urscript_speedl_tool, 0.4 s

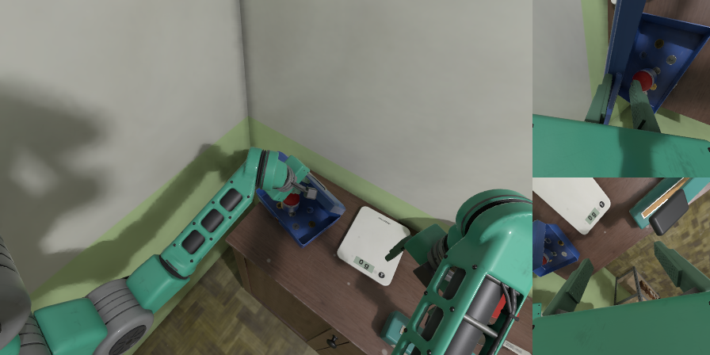R 287 532 130, 0 100 0, 46 0 -89, 104. L 104 624 416, 48 80 36, -64 60 -49, 29. Base. Camera 812, 0 81 58, 100 0 0

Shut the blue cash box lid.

speedl(in_tool([0.000, 0.000, 0.000, 0.00, 0.00, 0.00]), a=5) # right
rq_move(0) # right
speedl(in_tool([0.002, -0.002, -0.008, 0.09, 0.00, 0.00]), a=5) # left
rq_move(182) # left
set_base([0.000, 0.000, 0.000])
